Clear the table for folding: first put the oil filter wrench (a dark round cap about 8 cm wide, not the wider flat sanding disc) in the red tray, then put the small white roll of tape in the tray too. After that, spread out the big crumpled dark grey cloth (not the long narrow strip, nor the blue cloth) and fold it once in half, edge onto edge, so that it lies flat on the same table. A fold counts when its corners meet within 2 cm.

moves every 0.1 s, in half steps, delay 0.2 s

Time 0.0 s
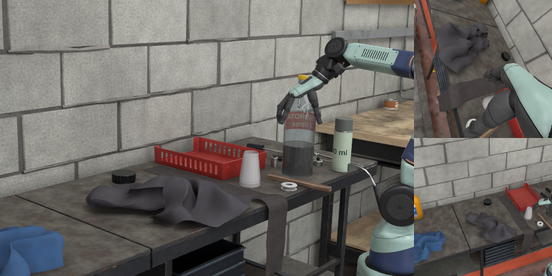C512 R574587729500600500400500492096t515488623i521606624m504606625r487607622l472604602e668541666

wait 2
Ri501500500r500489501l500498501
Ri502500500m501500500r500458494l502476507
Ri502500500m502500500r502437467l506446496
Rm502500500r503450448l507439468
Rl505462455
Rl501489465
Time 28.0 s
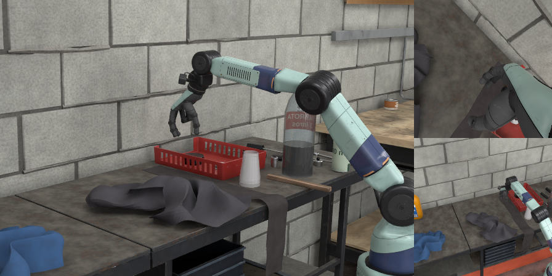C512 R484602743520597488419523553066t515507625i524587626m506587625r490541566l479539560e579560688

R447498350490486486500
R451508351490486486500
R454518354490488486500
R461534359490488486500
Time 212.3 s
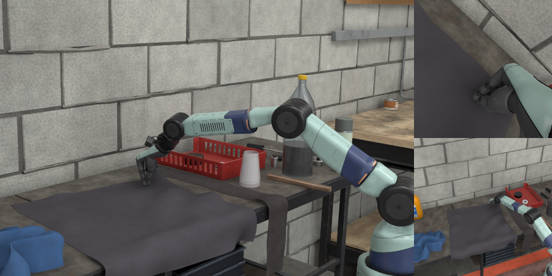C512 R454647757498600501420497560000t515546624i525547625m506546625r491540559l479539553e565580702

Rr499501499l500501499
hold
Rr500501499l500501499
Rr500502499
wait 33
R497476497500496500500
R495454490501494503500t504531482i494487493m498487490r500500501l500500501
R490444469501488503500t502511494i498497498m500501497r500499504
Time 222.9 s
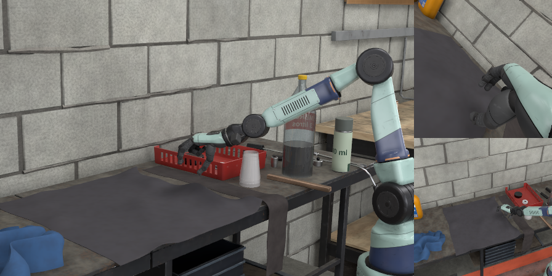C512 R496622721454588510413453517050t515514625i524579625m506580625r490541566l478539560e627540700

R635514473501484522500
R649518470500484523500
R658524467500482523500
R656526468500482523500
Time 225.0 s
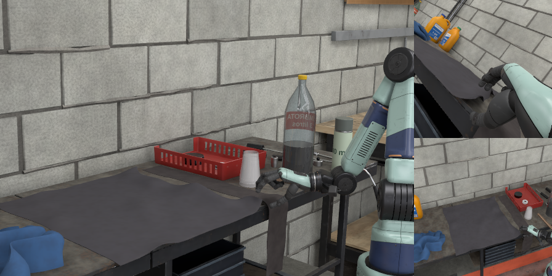C512 R549642710426567501433426500050t515514625i524579625m506580625r490541566l478539560e645542707

R459498496
R462498495
R462498493
R465500490
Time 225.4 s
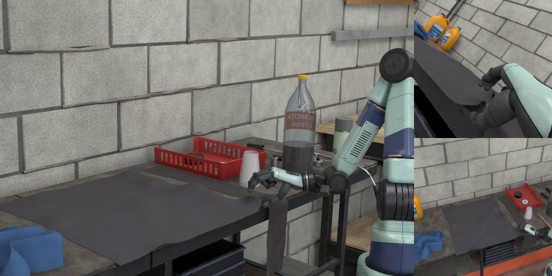C512 R542642710426567501433426500050t515514625i524579625m506580625r490541566l478539560e641543711

R475500493
hold
hold
hold
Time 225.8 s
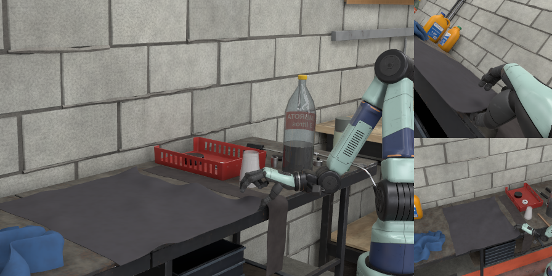C512 R537642709426567501433426500050t515514625i524579625m506580625r490541566l478539560e639544713

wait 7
R502500501t500504500i500495500m500495500
R504502499
Rt500504500i500495500m500495500
R506504500t500504500i500495500m500495500
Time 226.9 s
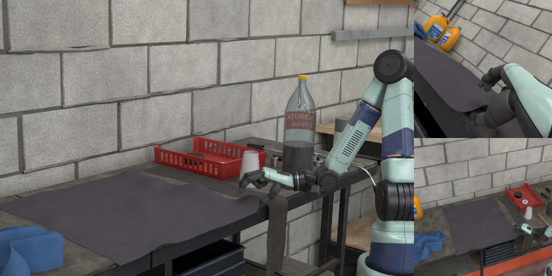C512 R537642709426567501433426500046t515516625i524577625m506577625r490541566l478539560e639544713

R506504500t500504500i500495500m500495500
R506504500t500505500i500495500m500495500
R504504499t500505500i500495500m500495500
R504504499t500505500i500495500m500495500
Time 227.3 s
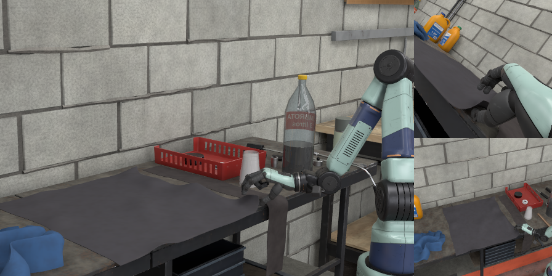C512 R538642709426567501433426500034t515521625i524570625m506570625r490541566l478539560e639545714

R506504500t500506500i500495500m500495500
R506504500t500506500i500495500m500495500
Rt500506500i500495500m500495500
Rt500506500i500495500m500495500
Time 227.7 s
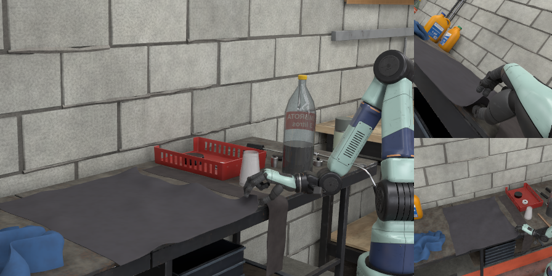C512 R539643709426567501433426500021t515528625i524564625m506564625r490541566l478539560e639545714

Rt500506500i500495500m500495500
Rt500506500i500495500m500495500
Rt500506500i500495500m500494500
Rt500506500i500494500m500494500
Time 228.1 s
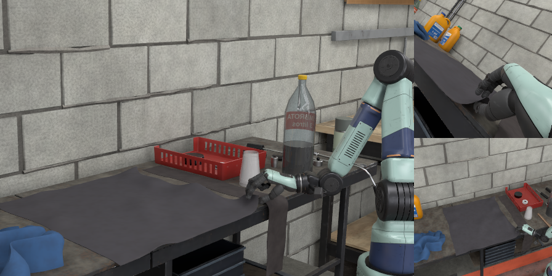C512 R539643709426567501433426500008t515534625i524558626m506558626r490541566l478539560e639545715

Rt500507500i500494500m500494500
Rt500508499i500494499m500494499
Rt500508499i500493498m500493499
Rt501521492i497489496m499489494r500500499l501501499
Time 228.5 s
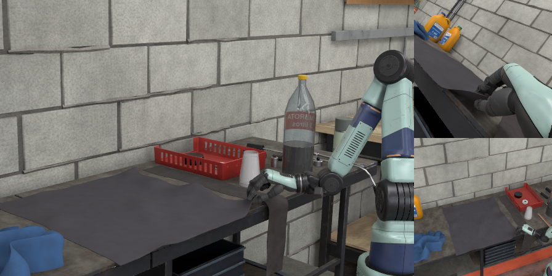C512 R539643709426567501433426500001t515537626i524553626m507553627r490541566l478539560e639545715

Rt504537483i494483493m498483490r500500497l501500497
Rt506547474i492478490m496478486l501500497
Rm497478486r500500497l501500497
Ri491481490r500500497l501500497
Ri493481490
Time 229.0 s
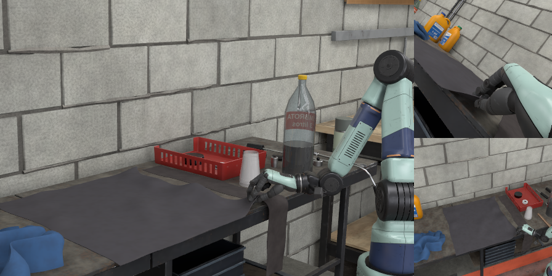C512 R539643709426567501433426500000t514539626i526549625m506552627r490541563l479539557e639545715

Rt508545475r500500497l500500498
Rl500500498
Rr500501497
Rl500501498
hold
